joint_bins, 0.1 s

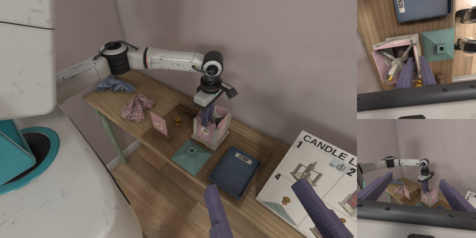R joints 0 38 67 141 -51 85 2, 278 -242 1266, 55 83 -7, 80 -55 -23, 128. L joints 89 13 -91 66 -90 88 -29, 552 61 954, 0 0 -100, -99 -13 0, 20. Torso joints 403. Base. Camera 140 -243 1519, 44 51 -74, 73 -68 -4

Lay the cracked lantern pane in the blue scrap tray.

128 128 128 128 128 128 128 255 128 128 128 128 128 128 128 40 128 128 128 128
